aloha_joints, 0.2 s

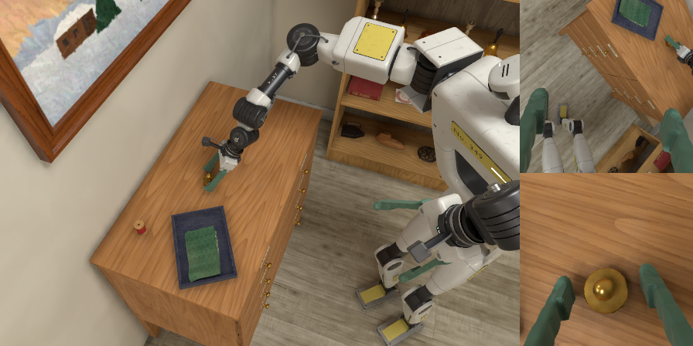R joints 108 53 -111 83 -43 -23 -46, 704 -501 31, 52 -16 -84, -30 -96 0, 74. L joints 164 34 -100 97 -72 44 165, 512 140 536, 18 -42 -89, -9 -91 41, 124. Torso joints 509. Camera 894 368 1242, -24 -54 -81, -91 41 0
[2.859, 0.601, -1.737, 1.698, -1.260, 0.773, 2.880, 1.00, 1.893, 0.921, -1.934, 1.454, -0.751, -0.405, -0.810, 0.60, 0.509]

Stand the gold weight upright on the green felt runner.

[2.859, 0.602, -1.736, 1.699, -1.260, 0.773, 2.881, 1.00, 1.883, 0.920, -1.935, 1.451, -0.736, -0.410, -0.815, 0.60, 0.509]
